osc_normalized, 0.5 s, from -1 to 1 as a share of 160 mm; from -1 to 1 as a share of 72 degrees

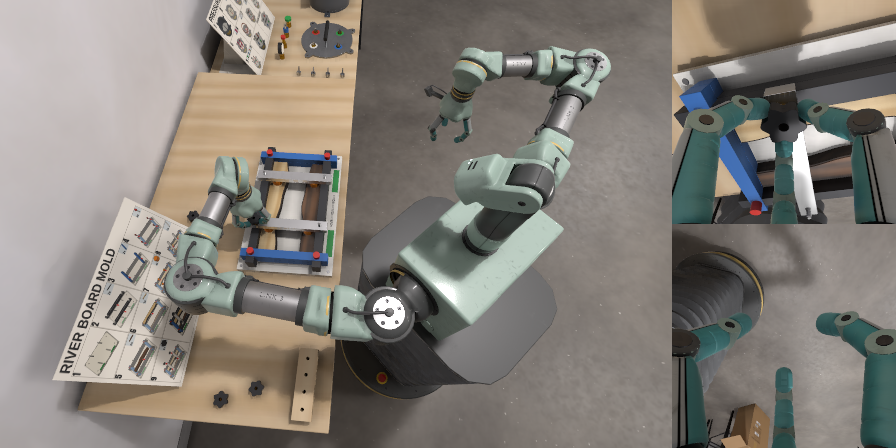R 334 -355 170, 0 1 -100, -29 -96 -1, 64, tips 0 -40 147, 35 20 147, -35 20 146. L 517 258 97, 0 0 -100, 89 -45 0, 28, tips 0 22 146, 19 -11 146, -19 -11 146. Base. Camera 6 358 1002, 34 -27 -90, -65 -76 -1

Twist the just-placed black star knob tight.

[0.000, -0.002, -0.001, 0.000, 0.000, 0.000, 0.10, 0.000, 0.000, 0.000, 0.000, 0.000, 0.000, 0.000, 0.000, 0.000, 0.001, 0.003, 0.000, 0.000, 0.002, -0.526, 0.81, 0.000, 0.000, 0.000, 0.000, 0.000, 0.000, 0.000, 0.000, 0.000, 0.000, 0.000, 0.000]
